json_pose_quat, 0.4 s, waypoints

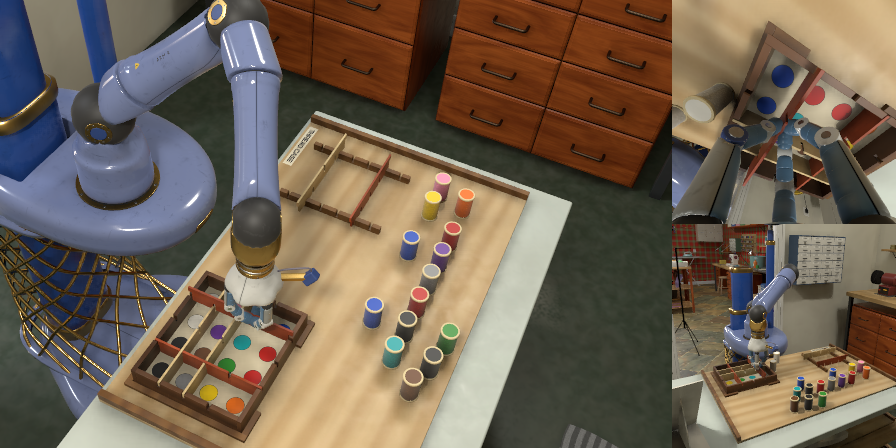R 453 -161 68, -5 1 -100, 1 -100 -1, 0, tips 0 -10 146, 5 4 146, -4 4 146. Base. Camera 849 -806 1172, -25 61 -75, 90 43 6
{"arm": {"position": [0.453, -0.161, 0.068], "rotation": [0.005, -1.000, -0.005, 0.027], "gripper": 0.000, "thumb": [0.000, -0.010, 0.146], "index": [0.005, 0.004, 0.146], "middle": [-0.004, 0.004, 0.146]}, "base": [0.000, 0.000, 0.000]}

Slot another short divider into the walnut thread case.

{"arm": {"position": [0.451, -0.160, 0.052], "rotation": [0.003, -1.000, -0.005, 0.008], "gripper": 0.034, "thumb": [0.000, 0.017, 0.128], "index": [-0.024, -0.014, 0.117], "middle": [0.026, -0.015, 0.116]}}
